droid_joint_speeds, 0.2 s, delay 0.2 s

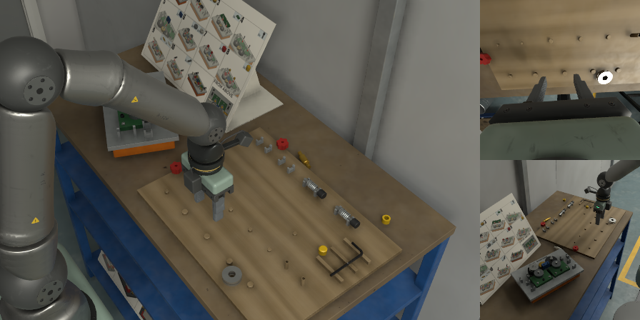R joints -10 8 -10 128 2 44 -2, 406 6 95, 0 0 -100, 2 -100 0, 54. Torso joints 510. Base. Camera -39 -680 1040, 43 56 -71, 80 -61 0

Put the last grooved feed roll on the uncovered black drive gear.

[0.39, 0.00, -0.23, 0.06, 0.04, -0.04, -0.62, 0.51, 0.000, 0.000, 0.000, 0.00]
